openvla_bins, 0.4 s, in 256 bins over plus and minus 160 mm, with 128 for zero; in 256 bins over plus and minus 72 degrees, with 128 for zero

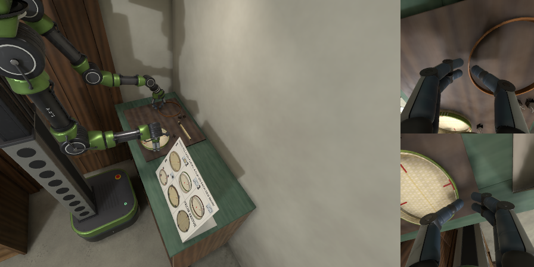R -272 83 1183, -10 67 73, 25 73 -64, 13, tips 0 -15 145, 12 15 147, -12 14 147. L -326 -209 1478, -19 67 71, 95 -6 30, 15, tips 0 16 145, 12 -15 147, -12 -16 147. Base. Camera 1035, 10 -67 -74

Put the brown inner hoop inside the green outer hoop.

128 128 128 128 128 128 25 128 128 128 128 128 128 128 128 128 127 138 140 128 128 128 11 128 125 128 128 133 128 128 133 128 128 128 128
